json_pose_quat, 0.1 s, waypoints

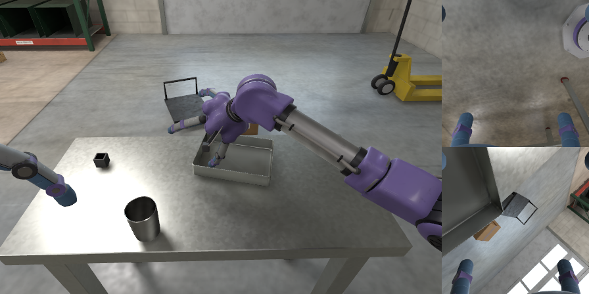R 776 -564 131, 67 -27 -69, 49 -53 69, 195, tips 0 -109 179, 109 0 179, 0 109 179, -109 0 179. L 735 -21 330, 0 0 -100, -46 -89 0, 195, tips 0 110 179, 110 0 179, 0 -110 179, -110 0 179. Camera 412 -44 576, 40 -66 -64, -85 -52 0
{"right": {"position": [0.776, -0.564, 0.131], "rotation": [0.289, 0.832, 0.389, 0.269], "gripper": 0.195, "thumb": [0.000, -0.109, 0.179], "index": [0.109, 0.000, 0.179], "middle": [0.000, 0.109, 0.179], "ring": [-0.109, 0.000, 0.179]}, "left": {"position": [0.735, -0.021, 0.330], "rotation": [0.001, -0.971, 0.239, 0.000], "gripper": 0.195, "thumb": [0.000, 0.110, 0.179], "index": [0.110, 0.000, 0.179], "middle": [0.000, -0.110, 0.179], "ring": [-0.110, 0.000, 0.179]}}

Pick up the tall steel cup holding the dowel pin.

{"right": {"position": [0.774, -0.531, 0.140], "rotation": [0.244, 0.842, 0.413, 0.246], "thumb": [0.000, -0.110, 0.179]}, "left": {"position": [0.736, -0.021, 0.330], "rotation": [0.000, -0.971, 0.239, -0.001]}}
